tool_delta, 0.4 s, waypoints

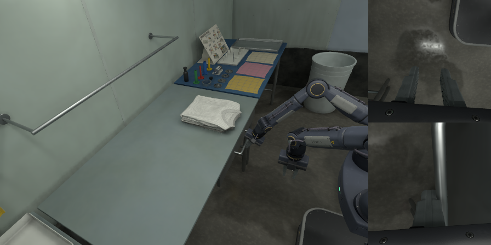R 291 1041 1037, -36 91 19, -80 -41 44, 0. L 386 862 658, 0 100 -1, 88 0 -48, 30. Base. Camera 1772, -7 61 79, 99 11 0

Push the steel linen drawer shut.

R497490494499500501500 L500500500501500500500 B500500500
